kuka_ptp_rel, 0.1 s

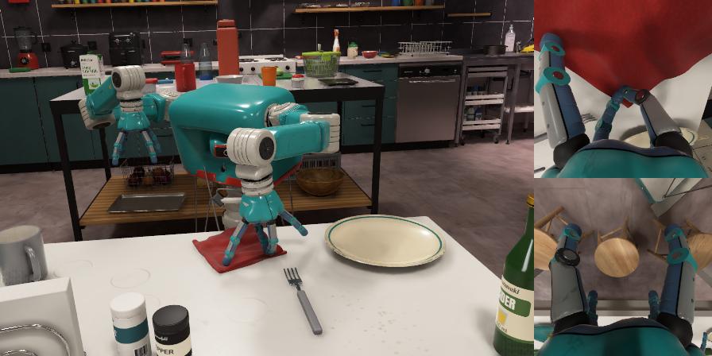R joints 104 22 -49 85 91 -115 -4, 447 9 102, 0 0 -100, 0 100 0, 126, tips 0 -73 123, 72 0 123, 0 72 123, -72 0 123. L joints 87 75 -64 53 -90 103 -115, 551 559 15, -12 4 -99, -40 -92 0, 0, tips 0 3 124, 88 0 114, 0 -6 124, -86 0 116. Torso joints 185. Camera 1182 1079 426, -74 -60 -31, -62 78 -3

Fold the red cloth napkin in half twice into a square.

L: PTP_REL {A1 -0.52, A2 0.83, A3 0.31, A4 1.47, A5 0.71, A6 0.12, A7 4.67}
